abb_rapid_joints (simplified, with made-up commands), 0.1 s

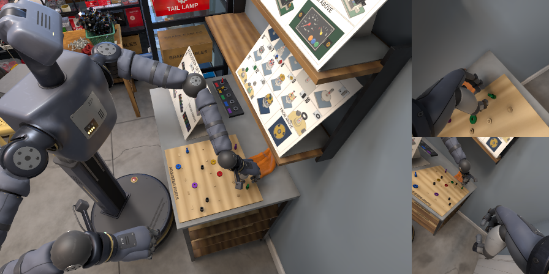R joints 36 78 -19 123 92 -73 -1, 441 -301 352, 0 0 -100, 76 64 0, 11, tips 17 28 107, 17 66 108, 6 43 74, -10 40 66, -21 39 60. L joints 76 13 -109 60 48 -65 99, 677 120 79, -1 1 -100, -86 -51 0, 25, tips 15 -27 124, 24 -67 125, 7 -67 126, -10 -41 66, -22 -39 60. Torso joints 792. Base. Camera 662 -400 1082, -19 55 -81, 95 31 -1
T_ROB_R: MoveAbsJ [36.1,77.6,-19.3,122.7,91.8,-72.8,-1.4], v10, fine, tool0;
T_ROB_R: g_MoveTo 11.3;
T_ROB_R: Set_thumb [17.0,28.3,106.6];
T_ROB_R: Set_index [17.3,65.9,108.3];
T_ROB_R: Set_middle [6.4,43.3,73.9];
T_ROB_R: Set_ring [-9.6,40.1,65.7];
T_ROB_R: Set_little [-20.9,39.0,59.6];
T_ROB_L: MoveAbsJ [76.3,12.8,-109.0,60.1,48.0,-64.7,98.8], v10, fine, tool0;
T_ROB_L: g_MoveTo 25.2;
T_ROB_L: Set_thumb [15.2,-26.7,124.4];
T_ROB_L: Set_index [23.6,-66.9,125.3];
T_ROB_L: Set_middle [6.7,-66.9,125.7];
T_ROB_L: Set_ring [-9.9,-40.5,66.5];
T_ROB_L: Set_little [-21.7,-38.7,59.8];
Set_torso [791.7];
Set_base [0.0,0.0,0.0];

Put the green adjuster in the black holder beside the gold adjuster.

T_ROB_R: g_MoveTo 11.6;
T_ROB_R: Set_thumb [17.0,28.4,106.6];
T_ROB_R: Set_index [17.1,65.8,108.2];
T_ROB_R: Set_middle [6.4,43.4,73.1];
T_ROB_R: Set_ring [-9.6,40.0,65.7];
T_ROB_R: Set_little [-21.3,39.1,58.9];
T_ROB_L: MoveAbsJ [75.8,12.1,-108.9,58.9,47.6,-63.6,98.4], v60, fine, tool0;
T_ROB_L: g_MoveTo 25.3;
T_ROB_L: Set_thumb [15.3,-27.0,124.3];
T_ROB_L: Set_index [24.0,-66.8,125.2];
T_ROB_L: Set_little [-21.5,-38.6,59.8];
Set_base [0.1,0.0,0.0];
